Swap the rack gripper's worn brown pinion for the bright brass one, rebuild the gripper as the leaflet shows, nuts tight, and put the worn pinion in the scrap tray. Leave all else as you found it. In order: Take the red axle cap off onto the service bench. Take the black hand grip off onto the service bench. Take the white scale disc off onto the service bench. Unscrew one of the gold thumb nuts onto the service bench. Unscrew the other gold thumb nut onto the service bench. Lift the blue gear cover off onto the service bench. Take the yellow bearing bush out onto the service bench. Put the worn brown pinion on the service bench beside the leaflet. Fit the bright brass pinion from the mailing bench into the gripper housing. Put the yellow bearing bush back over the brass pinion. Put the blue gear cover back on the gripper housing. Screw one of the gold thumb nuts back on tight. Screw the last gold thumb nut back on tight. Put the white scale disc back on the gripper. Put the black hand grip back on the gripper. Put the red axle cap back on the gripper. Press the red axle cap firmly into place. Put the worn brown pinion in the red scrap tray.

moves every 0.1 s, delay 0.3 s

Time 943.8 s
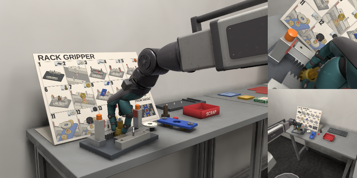C510 R486557428497600502426496568021t514527622i523561622m506565623r492529564l483531556e528503393

R515464512499514500500t501490500i500515500m500511500r499502509l500501510
R525472520499523500500t501489500i501512499m500511500
R533483527499531499500t500489500i501511500m501511500r499502505
R539496532499537499500t500492500i500509500m501509500r500501503l500501502
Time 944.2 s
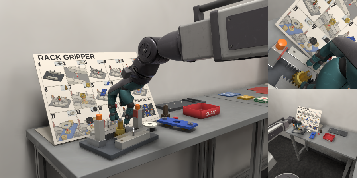C510 R488548429497600503430496571038t514519622i523572624m506574623r492529569l482530561e529496393

R542505533500540499500t500496500l500501502
R543513533500541499500t500499500m500502500r500500501l500501502
R543516533500540498500l500500503
R542518533499540498500l500500501
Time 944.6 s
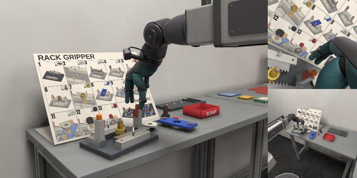C510 R500540439498600502464498593065t515507622i524587623m506587623r491531577l482532567e532489395

R541519532499540499500l500500501
R539519530500538499500l500500501
R536520528500534499500
R527523522499525499500
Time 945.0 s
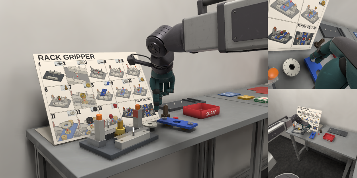C510 R518546452499600501521499598068t515506622i523589623m506589623r491531578l482532570e532493405

R516524513499515499500
R507516506
R502507502500502499500
hold
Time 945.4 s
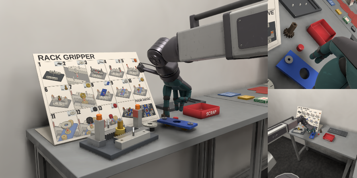C510 R533554463499600500563500578068t515506622i523589623m506589623r491531578l482532570e533500419

hold
hold
hold
hold
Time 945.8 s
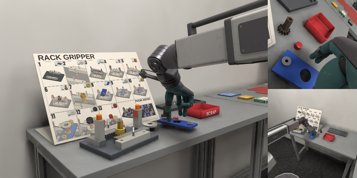C510 R535558464500600500568500574068t515506622i523589623m506589623r491531578l482532570e533504421

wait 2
R501507501500499500500
R503513502500497500500
R503514502
R502511501
R500506500
R500502500
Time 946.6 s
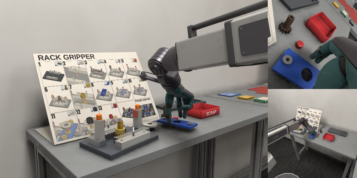C510 R535560465500600500566500575068t515506622i523589623m506589623r491531578l482532570e533506421

hold
hold
Rt500503500i500498500m500497500
Rt500505500i500497500m500495500
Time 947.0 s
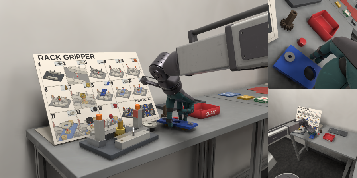C510 R536563465500600500566500576068t515506622i523589623m506589623r491531578l482532570e534508421

Ri500496500m500495500
Rt500503500i500495500m500495500
Rt500502500i500495500m500495500
Rt500502500i500495500m500495500
Rt500502500i500495500m500495500
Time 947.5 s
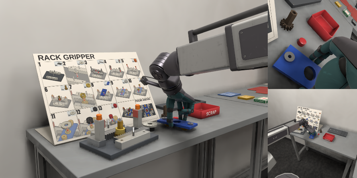C510 R536563465500600500566500576060t515510622i523585623m506584623r491531578l482532570e534508421

Rt500503500i500495500m500500499
Rt500505499i500498500m500497499
Rt501518497i500493500m500491498r500499497l501500498
Rt502528494i499486499m499485497r500499496l502499496
Rt502531492i499483498m499483496r500499496
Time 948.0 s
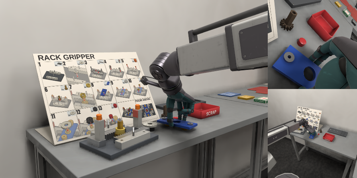C510 R536563465500600500566500576054t515511622i523580623m506580623r491531578l482532570e534508421

Rt502532492i499482498m499482496r500499496l502500496
R500500501t503532491r500499496l502500496
Rr500499496l501499496
R500499501r500499496l501499496
R500497501r500499496l500499496
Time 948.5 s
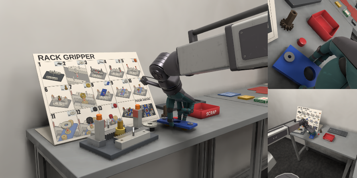C510 R536563465500600500566500576050t515514622i524579623m506579623r491530574l483531566e534508421

R500496501r500499496
R500495500r500499496l500500498
R500494500r500500496
R500493500
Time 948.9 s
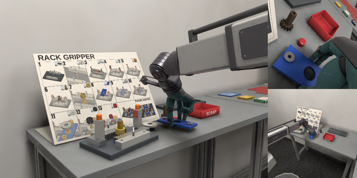C510 R536563465500600500566500576050t515514622i524579623m506579623r492529570l484530560e534508421

R500492500r500500497l500501499
R500492500
R500494500
Rm500482495r500501498
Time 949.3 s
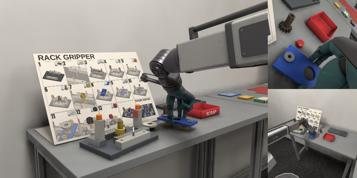C510 R536561465500600500566500575050t515514622i524579623m506579623r492528567l483530558e534506421

hold
hold
R498487500
R495474497
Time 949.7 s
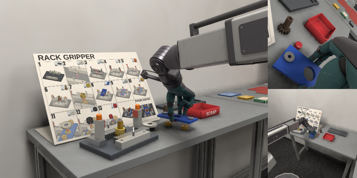C510 R536558464500600500566500576050t515514622i524579623m506579623r492528565l483531556e534504421

R486464490
R477462482
R467466476
R461474472
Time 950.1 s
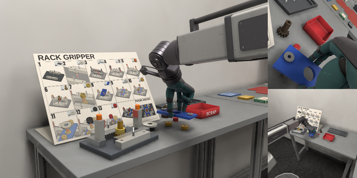C510 R535553464500600500566500576050t515514622i524579623m507579623r492529565l483531556e533500420

R457482469
R455488468500500501500
R454492469
R454495469
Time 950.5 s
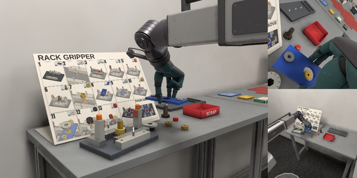C510 R522539454500600500566499575050t516514622i524579623m507579623r492529565l483531556e523488412

R455501470499501500500
R457508471
R465518476
R475525482
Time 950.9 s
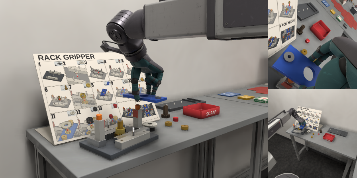C510 R503535441500600501566499575050t516514622i524579623m507579623r492529565l483531556e507485401

R487528490
R495526496
R499515500
R500505501
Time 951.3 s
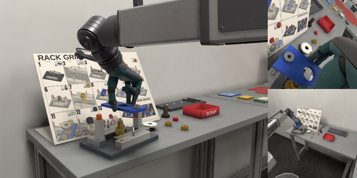C510 R489542430500600501566499575050t516514622i524579623m507579623r492529565l483531556e494490393

hold
hold
hold
hold
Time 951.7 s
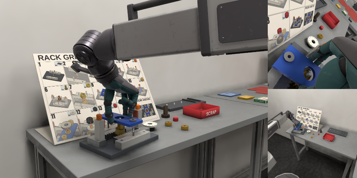C510 R487549429500600500566500575050t516514622i524579623m507579623r492529565l483531556e492496392

R501499501
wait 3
R502503502498501501500
R504506502496501503500
R504507502495501503500
R503505502496501502500
R500503501498500501500
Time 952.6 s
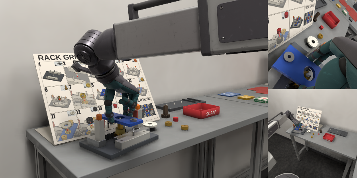C510 R488549429499600499567501575050t516514622i524579623m507579623r492529565l483531556e493496392

R499502500
R498502498
R497502498i497482497r500500498
R497503499502500498500
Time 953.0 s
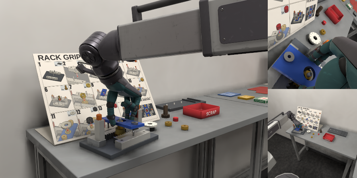C510 R488551429496600494567507574050t515514622i524579623m507579623r492529565l483531556e495497395

R498502501504500497500
R498500502505500496500
R499500501504500497500
R501500500502500498500
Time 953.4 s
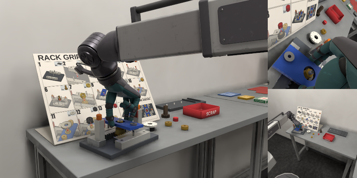C510 R488552428497600495567505574050t516514622i523579623m507579623r492529564l483531556e494498394

R502500500
R503500499
R503500499
hold
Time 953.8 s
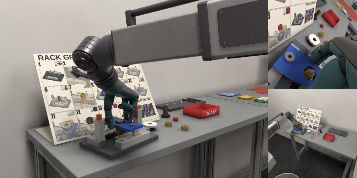C510 R487552429501600501567499574050t515514622i522579623m506579623r492529564l483531556e492499392

R502500501
R501500501
R501500501
hold
R501500501
hold
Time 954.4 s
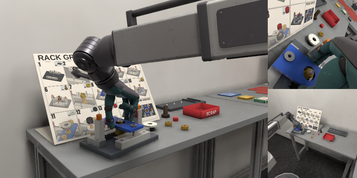C510 R488553428501600501567498574050t516514622i523579623m507579623r492529564l483531556e492500391

hold
R502503502498500502500t501532490i499483498m499483496
R503506503497500503500
R504506503496501503500
R503505503497501503500
R502503502
R501502500499500500500
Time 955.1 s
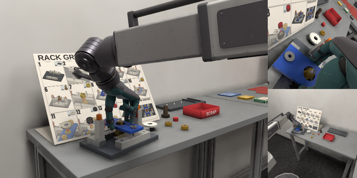C510 R488554428499600499567501574050t516514622i523579623m507579623r492529564l483531556e493500392

R500501499501500498500
R499501499502500497500
R498501500503501497500
R499500502503501497500
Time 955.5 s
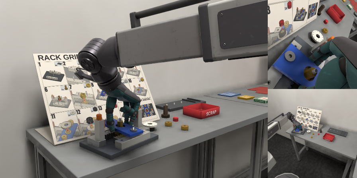C510 R488555429497600496567505574050t516514622i523579623m507579623r492529564l483531556e494500394

R501500502502500498500
R502500500
R503500499
R503501500
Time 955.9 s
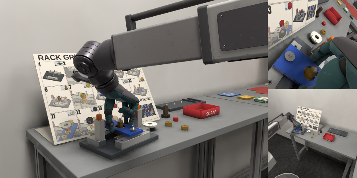C510 R487556428500600500567500574050t515514622i523579623m506579623r492529564l483531556e492502392

R503502501
R502502502
R501502502
R500503501
